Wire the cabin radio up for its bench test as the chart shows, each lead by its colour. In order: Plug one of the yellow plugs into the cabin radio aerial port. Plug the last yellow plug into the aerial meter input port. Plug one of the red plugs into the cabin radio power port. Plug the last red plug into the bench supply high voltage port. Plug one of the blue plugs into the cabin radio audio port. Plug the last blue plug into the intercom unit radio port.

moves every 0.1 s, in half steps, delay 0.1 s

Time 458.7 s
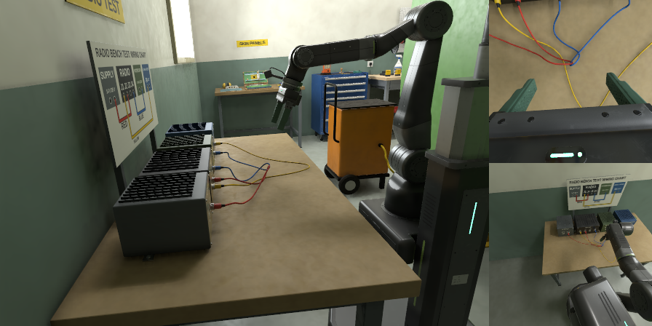C520 R527558506464593497491500600110e637484489

hold
hold
hold
hold
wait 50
done
